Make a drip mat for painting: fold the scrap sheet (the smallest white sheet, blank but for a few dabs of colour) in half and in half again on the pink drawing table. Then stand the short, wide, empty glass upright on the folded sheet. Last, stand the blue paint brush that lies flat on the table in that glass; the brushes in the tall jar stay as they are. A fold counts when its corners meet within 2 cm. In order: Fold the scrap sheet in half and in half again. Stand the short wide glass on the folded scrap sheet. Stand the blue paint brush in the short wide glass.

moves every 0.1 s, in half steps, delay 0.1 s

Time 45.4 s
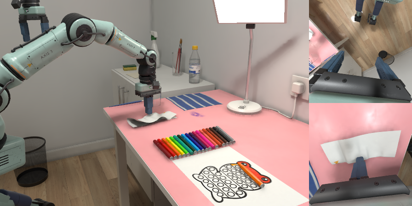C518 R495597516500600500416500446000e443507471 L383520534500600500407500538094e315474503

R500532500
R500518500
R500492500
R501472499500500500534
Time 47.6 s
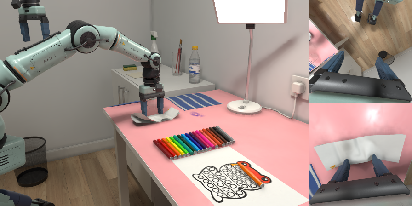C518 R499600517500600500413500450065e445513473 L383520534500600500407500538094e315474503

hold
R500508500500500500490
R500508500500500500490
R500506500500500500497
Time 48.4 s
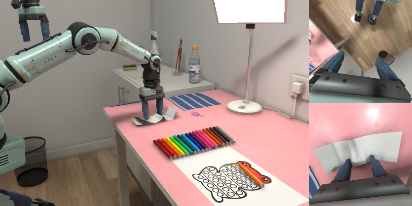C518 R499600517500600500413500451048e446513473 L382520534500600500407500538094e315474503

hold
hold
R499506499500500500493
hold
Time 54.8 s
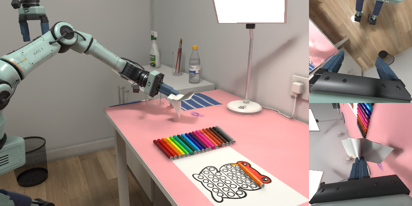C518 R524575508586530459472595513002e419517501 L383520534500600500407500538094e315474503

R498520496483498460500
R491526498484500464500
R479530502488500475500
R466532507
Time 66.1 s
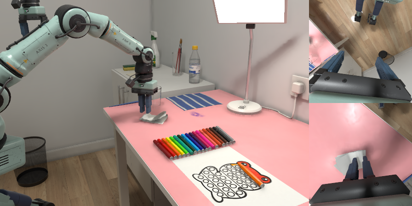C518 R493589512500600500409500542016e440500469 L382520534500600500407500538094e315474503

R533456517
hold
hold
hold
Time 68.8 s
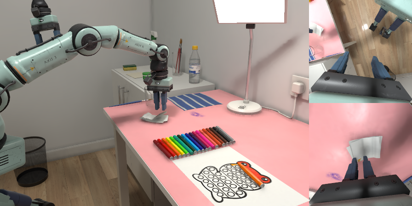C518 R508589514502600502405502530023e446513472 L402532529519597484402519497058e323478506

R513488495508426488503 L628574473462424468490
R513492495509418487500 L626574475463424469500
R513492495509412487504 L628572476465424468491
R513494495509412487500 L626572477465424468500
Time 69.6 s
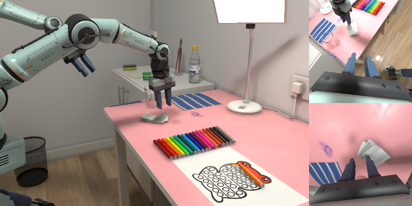C518 R511587512508598517418516446037e448507462 L442555521564575483446528420019e337486510

R510494495511410485504 L624572483463424469491
R510492495511410485500 L621572483465424468500
R510492495511410485503 L617570485466426469497
R508494494509410487500 L608566488469434472500
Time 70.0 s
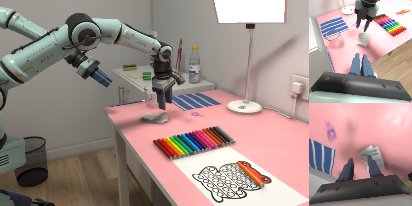C518 R513586512505597526453525415044e450508457 L461566518579561499486516402004e349495509

R508494494509412487503 L599564493473442476495
R507496493509416487500 L595564497479454481500
R508494494508426488500 L596568501484466485500
R505498494505448491500 L592568506490478491500
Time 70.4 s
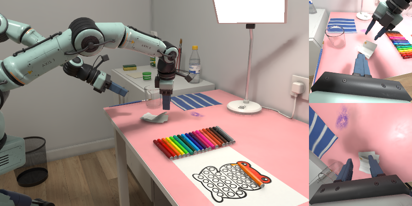C518 R514585511499595531497531405047e453512453 L476576518584553514515503401000e362507506

R503498497 L588566510
L577560514
L568550511
L548534504
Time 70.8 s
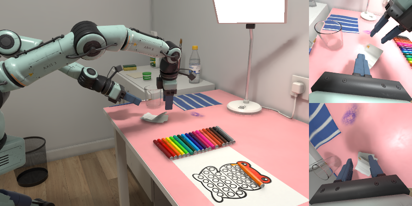C518 R514584510497595532510532406047e454513453 L488587520584552517520499402000e373523498

hold
L513504498
hold
hold
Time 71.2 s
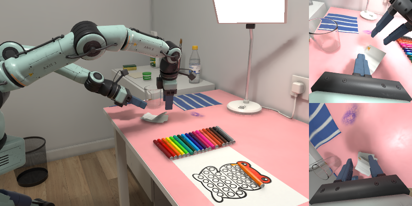C518 R514584510497595532510532406047e454513453 L492589520584552517520500402000e376528494

hold
L507512501
L514524502
L517534502
L518534501
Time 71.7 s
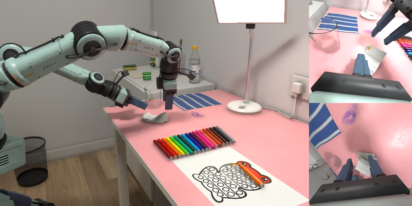C518 R514584510497595532510532406047e454513453 L493591520584552517520500402000e377532493

L513530501
L508528500
L506526500
L506526500
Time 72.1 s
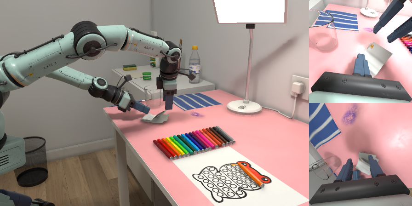C518 R514584510497595532510532406047e454513453 L495595520584552517520500402000e379538491

L504518501
hold
hold
hold
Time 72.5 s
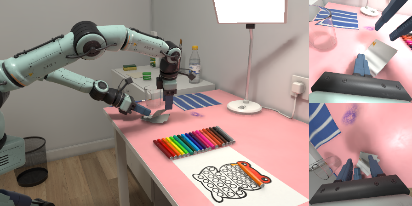C518 R514584510497595532510532406047e454513453 L496597520584551517520500402000e379541491

hold
hold
hold
hold
R507504495500516500503
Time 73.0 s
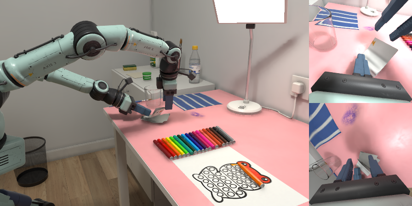C518 R514584510497595532510532406047e454513453 L496597521584551517520500402000e379541491

R515504489500534500506
R522506485500550500500
R525508482500556500500
R519518485500550500500
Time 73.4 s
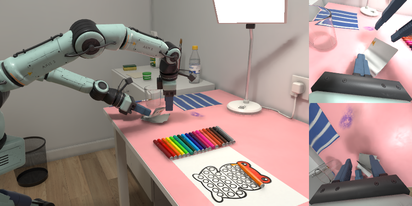C518 R517585509502595532493532406053e453510452 L496597521584551517520500402000e379541491

R512530490500538500500
R504538496500524500500
R500542500
R496542502
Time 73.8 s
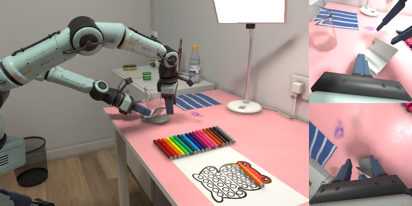C518 R518589507509595531474532409053e453510452 L496597521584551517520500402000e379541491

R496540502
R496536502
R497534503
R499524501
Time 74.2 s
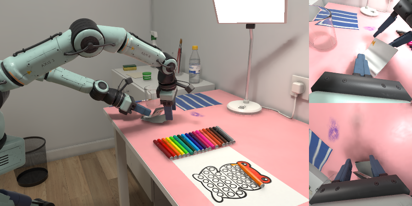C518 R518595507509595531473532409053e454512452 L496597521584551517520500402000e379541491

R499514501
hold
hold
hold
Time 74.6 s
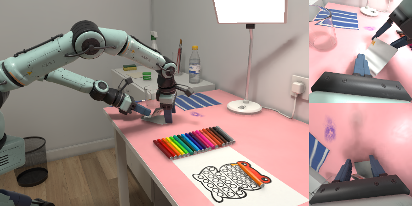C518 R517597508509595531473532409053e454512453 L496597521584551517520500402000e379541491

R496502496500500500503
R493502493500500500503
R488504489
R487504488
R487504488
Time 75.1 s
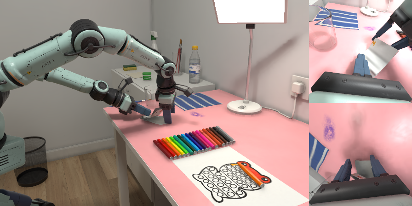C518 R516597507509595531473532409056e453511451 L496597521584551517520500402000e379541491

R487504488
R485504489
R485504489
R490504491501500501497
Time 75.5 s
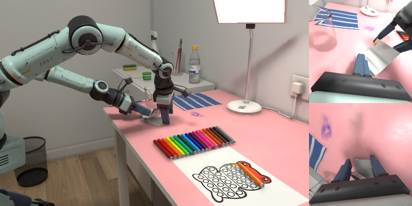C518 R514597505509595531474532409056e452508450 L496597520584551517520500402000e379541491

hold
hold
hold
hold
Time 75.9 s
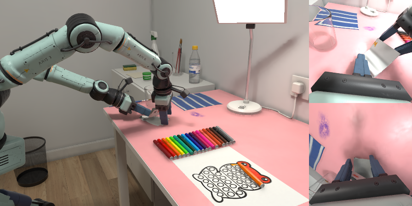C518 R513597504509595531473533409052e452507449 L496597520584551517520500402000e379541491

hold
R500502500500500500503
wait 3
R500494497497506500500
R498486493494512503497
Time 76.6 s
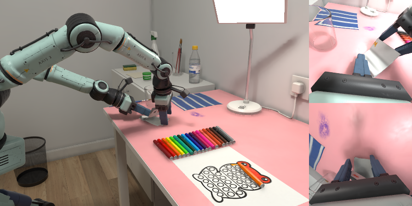C518 R513597504509595531473533409055e452507449 L496597520584551517520500402000e379541491

R497486489489524506500
R494490486486532509500
R492498482484540512500
R491500481481542512497
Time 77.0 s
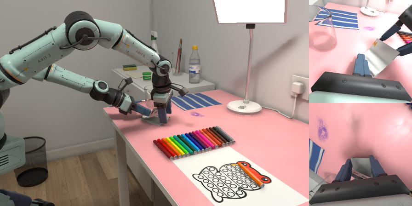C518 R512596502509596525461527412052e450505452 L496597520584551517520500402000e379541491

R491502481481544512500
R491502481481544512500
R489502479481544512500
R489502479481544512500
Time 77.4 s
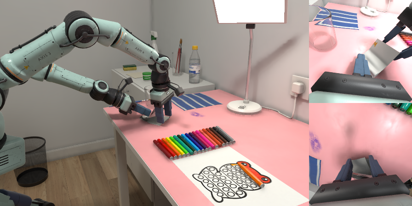C518 R511596499507599513440515421049e449505456 L496597520584551517520500402000e379541491

R489502479482542514500
R491502481482540514500
R492502485486530509500
R495502493
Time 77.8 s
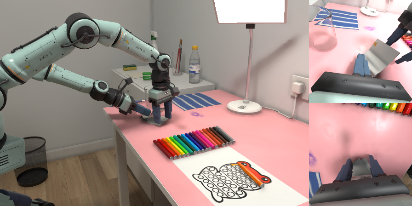C518 R509596496502600503423503436049e449507460 L496597520584551517520500402000e379541491

hold
R499502501499502501500
hold
R500500500
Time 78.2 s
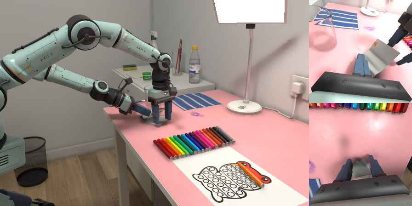C518 R508596495501600500420500440049e449508460 L496597520584551517520500402000e379541491

R501502501500500500487
R504506504
R506510508
R506516508
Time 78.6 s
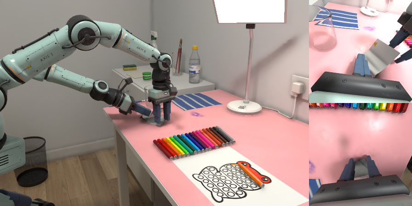C518 R509597496500600500420500440036e449509461 L496597520584551517520500402000e379541491

R506520505
R503522503
R501522501
R500516500
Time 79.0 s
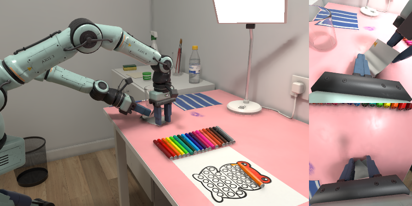C518 R509599497500600500420500440036e450511461 L496597520584551517520500402000e379541491

hold
hold
hold
R499506499500500500495
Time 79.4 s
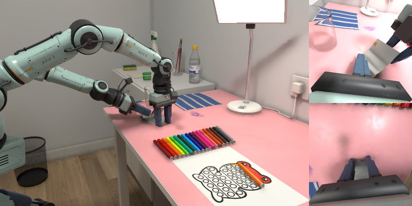C518 R509600497501600500420500440036e450511461 L496597520584551517520500402000e379541491

R497506497500500500490
R496506496
R494506495499500501497
R495506493
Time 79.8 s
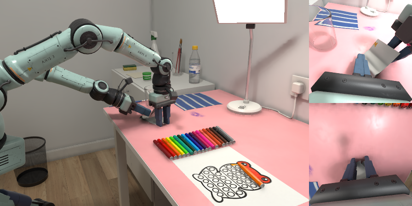C518 R509600496501600500420501440024e450510461 L496597520584551517520500402000e379541491

R495506493499500501496
R495506493
R495506493500500500496
R494506495
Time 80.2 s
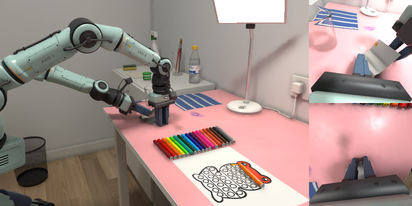C518 R508600496500600501420501440017e450510461 L496597520584551517520500402000e379541491

R494506492
hold
R497506494
hold
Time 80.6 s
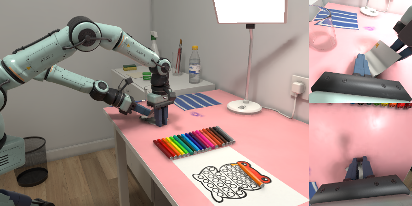C518 R507600495501600501420501440016e450509460 L496597520584551517520500402000e379541491

hold
R501506499497500500507
R503506500497500500514
hold
R504506501499500501507
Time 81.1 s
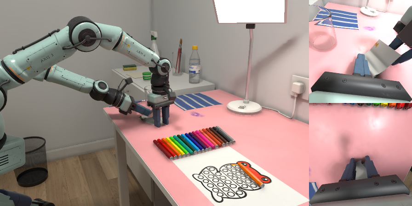C518 R508600495501600500420501440030e450509460 L496597520584551517520500402000e379541491

R506506503
hold
hold
hold
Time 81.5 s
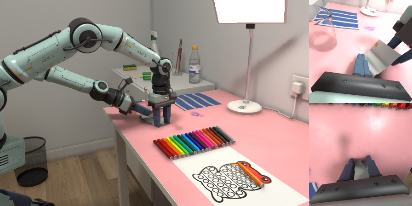C518 R508600496500600500420500440037e450510461 L496597520584551517520500402000e379541491

R501506501
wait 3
L494490500
L489472501
L477450498
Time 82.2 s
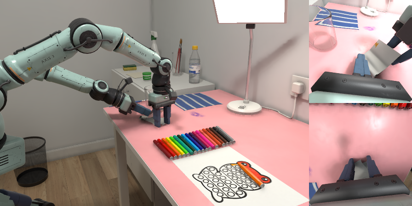C518 R508600496500600500420500440037e450510461 L495596521584551517520500402000e379539491

R500504500500498500500 L470436494
R499504501500488500500 L463434490
R499506504500478500500 L464440489
R497506506500468500500 L473458491
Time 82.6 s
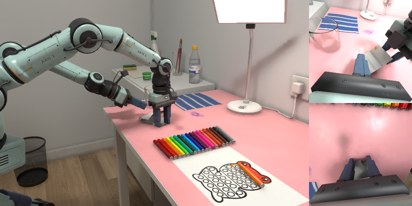C518 R508600496500600500422500437037e450510461 L490587520584551517520500402000e375525496

R497506506500462500500
R496506504499458499500
R496504504499456499500
R494504503499454499500
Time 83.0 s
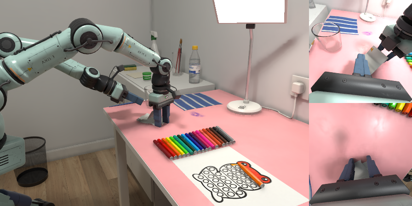C518 R508600497500600500437501422037e450510460 L488584519584552517520500402000e373521498

R494506503499452501500
R494506503499452501500
R493506505499452501500
R493506505500452500500
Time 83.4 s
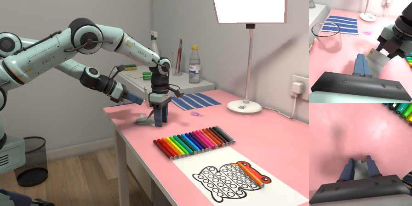C518 R507600498500600500458500409037e451510460 L488584519584552517520500402000e373521497

R493506505500450500500
R493506502500450500500
R493506502500452500500
R494506500500454500500
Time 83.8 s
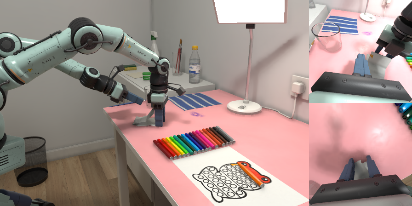C518 R506600498500600500483500402037e451510459 L488584519584552517520500402000e373521497

R494506500500456500500
R494506500499458501500
R496506499497462500500
hold
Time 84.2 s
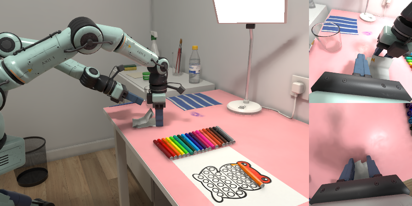C518 R505600499500600500505500400037e451510458 L488584519584552517520500402000e373521497

R499506499500484500500
hold
hold
hold
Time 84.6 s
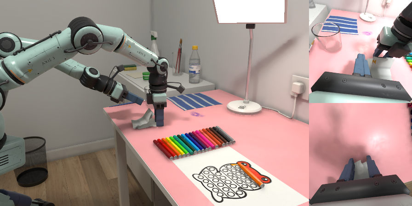C518 R505600499500600500512500401037e451510458 L488584519584552517520500402000e373521497

hold
R499492499
R500480497500504500503
R501472496500516500500
R505472494500528500500
R505480491500540500503
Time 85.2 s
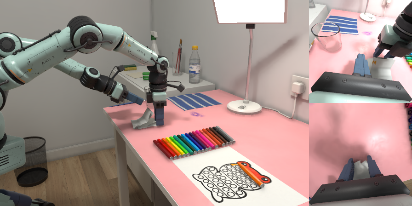C518 R505598498500600500508500400040e450508457 L488584519584552517520500402000e373521497

R508486491500544500506
R508490491500546500500
R508490491500544500500
R505494491500532500500
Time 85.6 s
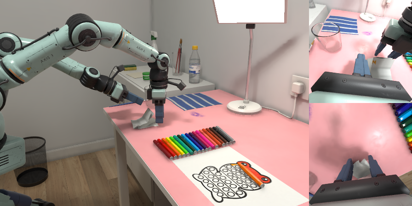C518 R506595497500600500485500401046e450507457 L488584519584552517520500402000e373521497

hold
hold
hold
hold
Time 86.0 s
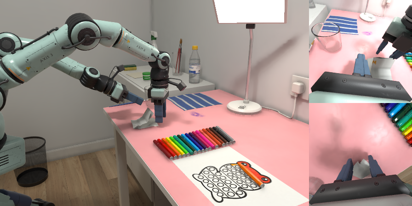C518 R507595496500600500474500403046e450507457 L488584519584552517520500402000e373521497

R501506501500496500477
R503512503500490500500
R503518503
R503520503500492500500
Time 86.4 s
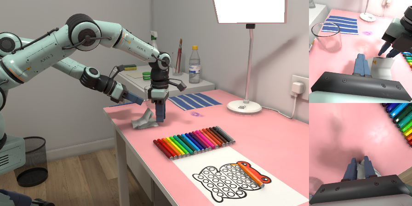C518 R507596496500600500477500403023e450508458 L488584519584552517520500402000e373521497

R501520501
R500520500
R500520500
R500518500
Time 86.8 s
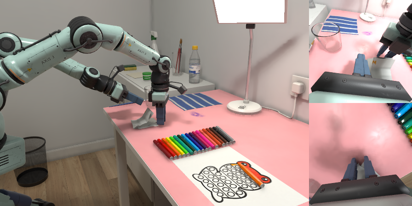C518 R507599497500600500479500402023e451510458 L488584519584552517520500402000e373521497

R500514500
hold
hold
hold
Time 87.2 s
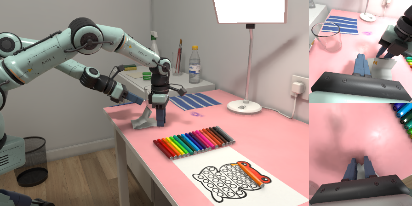C518 R507600497500600500479500402023e451510458 L488584519584552517520500402000e373521497

hold
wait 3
R500506497500500500497
R500506497500500500490
R500506494
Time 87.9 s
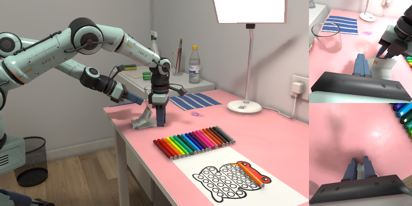C518 R507600497500600500479500402013e451510458 L488584519584552517520500402000e373521497

R498506493499500499497
hold
R498506493
R498506493499500501500
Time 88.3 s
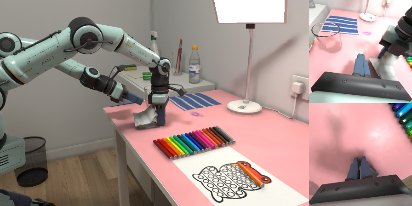C518 R507600496501600500479500402011e451509458 L488584519584552517520500402000e373521497

hold
hold
hold
hold
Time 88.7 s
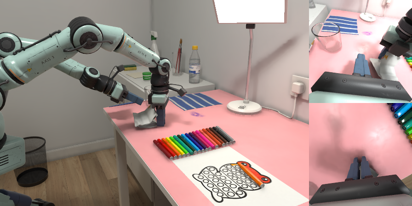C518 R507600495500600500479500402011e451510458 L488584519584552517520500402000e373521497

R500506500500500500508
R500506503500500500513
R500506506
R500502508
R500490508
